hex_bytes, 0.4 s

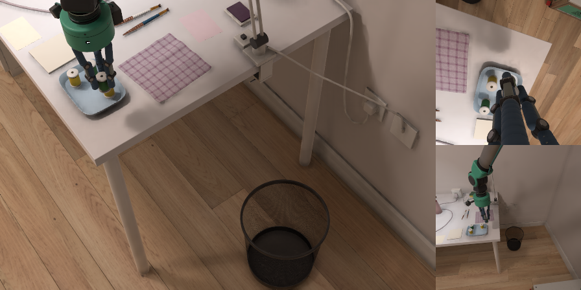R -289 1064 932, 0 100 0, 12 0 -99, 26. Camera 1935, -3 82 58, 100 3 0

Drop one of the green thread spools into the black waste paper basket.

C11AA687F800800800DCA
